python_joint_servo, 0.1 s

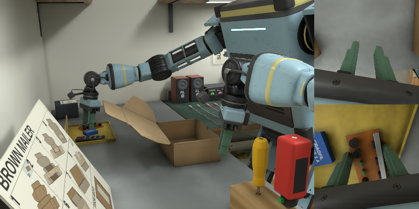R joints 70 38 -40 47 -123 78 -21, 607 -475 839, 17 5 -98, 29 -96 0, 53. L joints 79 52 -81 138 61 -88 56, 333 175 923, 16 -9 -98, -47 -88 0, 27. Torso joints 478. Base. Camera 753 798 1230, -34 -91 -24, -93 36 -3
right.servo_j([1.220, 0.670, -0.693, 0.817, -2.153, 1.364, -0.367])
right.gripper.move(0.053)
left.servo_j([1.385, 0.908, -1.413, 2.408, 1.064, -1.531, 0.976])
left.gripper.move(0.027)
torso.move(0.478)
base.move(0.000, 0.000, 0.000)

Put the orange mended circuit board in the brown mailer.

right.servo_j([1.222, 0.673, -0.693, 0.822, -2.152, 1.368, -0.365])
right.gripper.move(0.049)
